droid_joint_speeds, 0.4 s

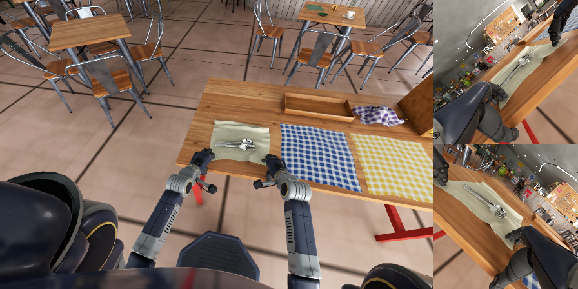R joints 10 -8 -15 103 6 -47 -11, 461 -138 2, 20 4 -98, 96 20 21, 96, tips 15 -9 124, 21 102 126, 4 103 125, -13 103 121, -28 102 104. L joints 1 -17 -9 103 6 -29 -10, 446 123 -2, 35 -7 -93, -91 19 -36, 69, tips 15 -5 125, 21 -89 126, 4 -89 125, -13 -88 122, -28 -91 109. Torso joints 589. Base. Head 12 54. Camera 101 15 661, 57 12 -81, 20 -98 0

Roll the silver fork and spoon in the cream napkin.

[0.00, -0.08, 0.02, 0.02, 0.06, 0.13, -0.09, 0.16, -0.001, 0.023, 0.005, -0.001, -0.010, 0.002, 0.000, -0.011, -0.001, 0.000, -0.013, 0.000, 0.002, -0.008, 0.004, 0.00, -0.04, 0.00, 0.00, 0.00, 0.07, -0.01, 0.35, 0.000, -0.009, 0.000, 0.000, 0.005, 0.000, 0.000, 0.005, 0.000, 0.000, 0.009, 0.000, -0.001, 0.008, 0.002, 0.000, 0.000, 0.000, 0.000, 0.00, 0.00]
